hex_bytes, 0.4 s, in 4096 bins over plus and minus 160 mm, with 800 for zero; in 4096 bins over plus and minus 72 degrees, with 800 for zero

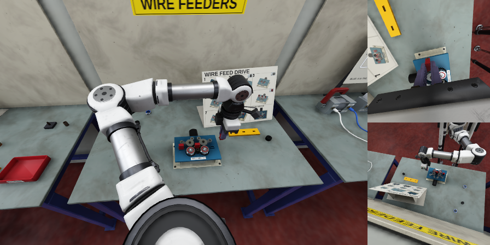R 164 455 361, 1 100 1, 7 1 -100, 11. Base. Head -4 47. Camera 597, 0 73 69, 100 0 0

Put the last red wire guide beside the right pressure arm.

69C86B8F2800800800FFF800800800800800
